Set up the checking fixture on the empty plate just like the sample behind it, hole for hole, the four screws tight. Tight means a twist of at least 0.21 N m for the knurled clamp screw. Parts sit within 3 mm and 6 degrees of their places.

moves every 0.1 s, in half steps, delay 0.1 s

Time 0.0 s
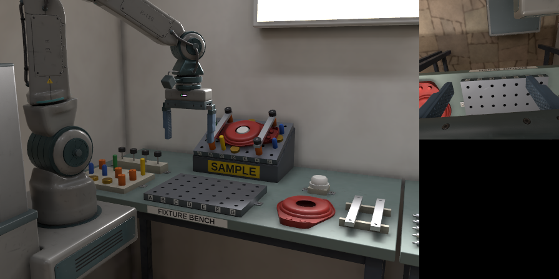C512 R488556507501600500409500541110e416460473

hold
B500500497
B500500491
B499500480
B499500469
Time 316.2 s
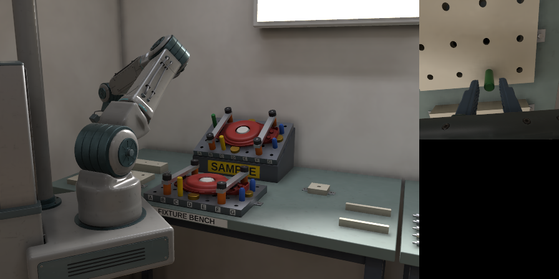C512 R415597612500600501410500543030e472505553

hold
hold
R500500500500500500470
hold
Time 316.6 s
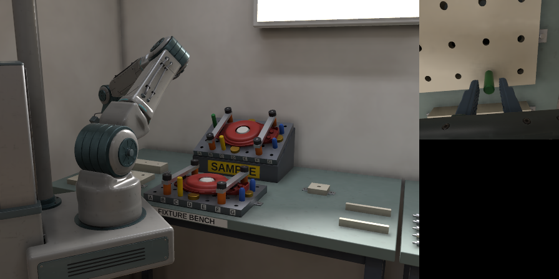C512 R415598612500600501410500543015e472505553

hold
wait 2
R502492499
R502482499
R500468500e506492491
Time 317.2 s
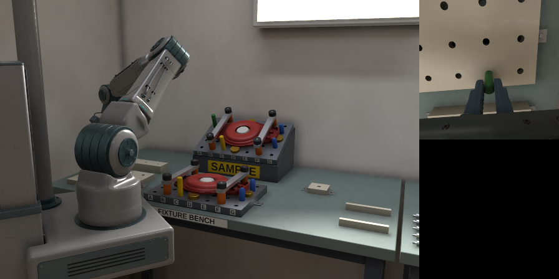C512 R415595612500600501410500543015e472504552

R503460498
R520462490
R540468480
R565476467
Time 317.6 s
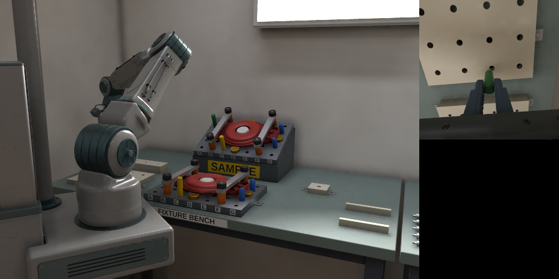C512 R419589610500600501410500543015e475501548

R584484459
R595490453e564474438
R596494452e566478437
R598498451e560480433
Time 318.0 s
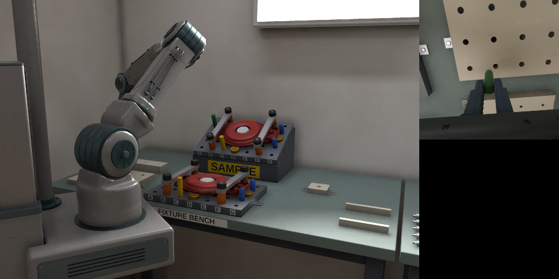C512 R437586601500600501410499543015e487495535

R598500451
R598502451
R597502453
R591506455e546494437
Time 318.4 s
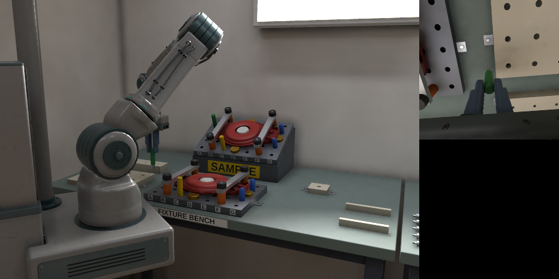C512 R457587591500600501410499543015e497491521

R585510457
R570514464
R554516473
R531518485
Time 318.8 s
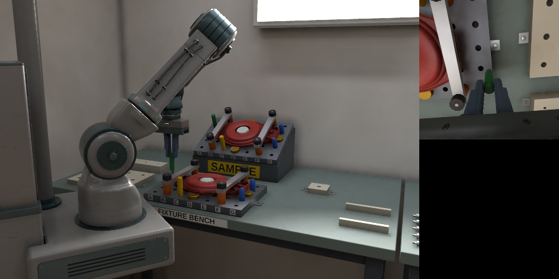C512 R472589584500600501410499543015e504490511

R514518495
R502512499
hold
hold
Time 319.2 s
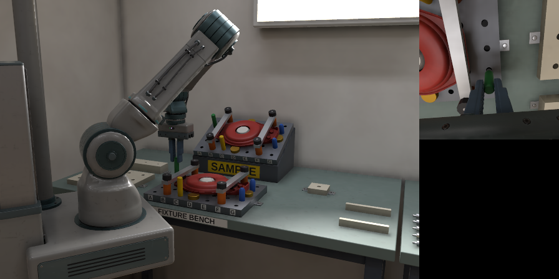C512 R473592583500600501410500543015e504491511

hold
R501502502498500501500
R503506500497500502500
R502508499
R500506500
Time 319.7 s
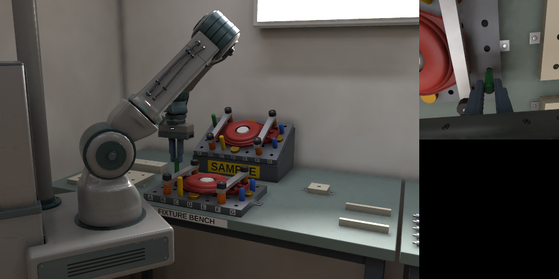C512 R474593583499600499410499543015e505492512

R498506501
R500508500
R500506500
hold
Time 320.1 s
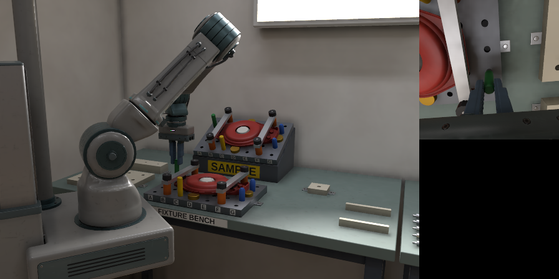C512 R473594583499600499410499543015e505493512

hold
R500504500
R500510500
R500512500e508512504
